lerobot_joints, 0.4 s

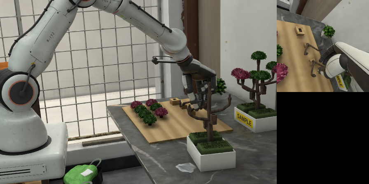R joints -25 34 91 -14 25 -21, 705 284 55, 8 -25 -97, 76 64 -10, 20, tips 22 46 176, 34 87 178, 9 87 178, -14 57 94, -31 55 85. Torso joints 430. Base. Camera 289 -1169 544, 11 96 -27, 99 -13 -6
{"j1.pos": -24.6, "j2.pos": 34.2, "j3.pos": 90.9, "j4.pos": -13.8, "j5.pos": 24.8, "j6.pos": -20.5, "grip.pos": 15, "thumb_x.pos": 21.6, "thumb_y.pos": 46.1, "thumb_z.pos": 176.3, "index_x.pos": 33.6, "index_y.pos": 87.1, "index_z.pos": 178.0, "middle_x.pos": 9.0, "middle_y.pos": 87.3, "middle_z.pos": 178.1, "ring_x.pos": -14.0, "ring_y.pos": 57.2, "ring_z.pos": 93.9, "little_x.pos": -30.6, "little_y.pos": 55.0, "little_z.pos": 85.1, "t1.pos": 430.0, "forward.pos": 0.0, "left.pos": 0.0, "turn_left.pos": 0.0}

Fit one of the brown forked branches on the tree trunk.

{"j1.pos": -24.7, "j2.pos": 34.4, "j3.pos": 91.1, "j4.pos": -13.8, "j5.pos": 24.2, "j6.pos": -20.1, "grip.pos": 13, "thumb_x.pos": 21.6, "thumb_y.pos": 48.0, "thumb_z.pos": 176.3, "index_x.pos": 33.6, "index_y.pos": 84.6, "index_z.pos": 178.0, "middle_x.pos": 9.0, "middle_y.pos": 84.8, "middle_z.pos": 178.1, "ring_x.pos": -14.0, "ring_y.pos": 57.3, "ring_z.pos": 94.2, "little_x.pos": -30.2, "little_y.pos": 55.3, "little_z.pos": 85.2, "t1.pos": 430.0, "forward.pos": 0.0, "left.pos": 0.0, "turn_left.pos": 0.0}
